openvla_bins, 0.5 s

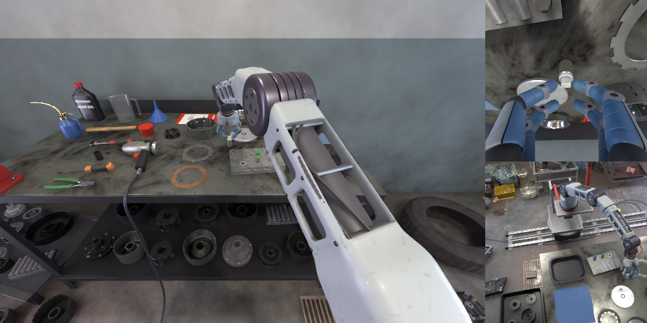R -63 -138 897, 0 44 90, -100 0 -1, 23, tips 19 -20 147, 18 19 146, -18 19 146, -18 -20 146. Base. Camera 487, 0 -81 -59

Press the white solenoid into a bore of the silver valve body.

128 128 128 128 128 128 29 128 132 128 128 124 128 128 124 128 128 132 128 128 128 128
